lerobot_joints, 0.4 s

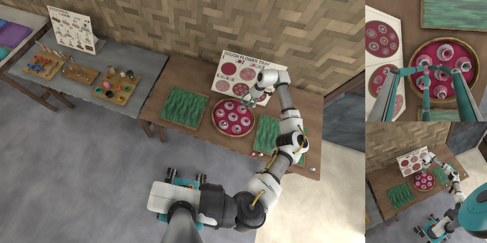R joints 74 39 -65 55 -109 94 49, 674 -315 98, -1 0 -100, -80 60 1, 13, tips 0 -11 200, 11 6 201, -13 8 202. Torso joints 376. Base. Camera 57 3 1078, 38 8 -92, 20 -98 -1
{"j1.pos": 73.8, "j2.pos": 39.2, "j3.pos": -64.6, "j4.pos": 55.2, "j5.pos": -109.2, "j6.pos": 93.9, "j7.pos": 49.0, "grip.pos": 7, "thumb_x.pos": 0.0, "thumb_y.pos": -11.2, "thumb_z.pos": 200.4, "index_x.pos": 10.6, "index_y.pos": 6.4, "index_z.pos": 200.6, "middle_x.pos": -12.7, "middle_y.pos": 7.8, "middle_z.pos": 201.6, "t1.pos": 376.5, "forward.pos": 0.0, "left.pos": 0.0, "turn_left.pos": 0.0}

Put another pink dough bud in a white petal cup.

{"j1.pos": 73.3, "j2.pos": 38.1, "j3.pos": -64.9, "j4.pos": 53.7, "j5.pos": -109.8, "j6.pos": 92.3, "j7.pos": 48.7, "grip.pos": 0, "thumb_x.pos": 0.0, "thumb_y.pos": -4.3, "thumb_z.pos": 198.0, "index_x.pos": 4.7, "index_y.pos": 1.2, "index_z.pos": 198.4, "middle_x.pos": -6.5, "middle_y.pos": 2.6, "middle_z.pos": 199.3, "t1.pos": 376.5, "forward.pos": 0.0, "left.pos": 0.2, "turn_left.pos": 0.0}
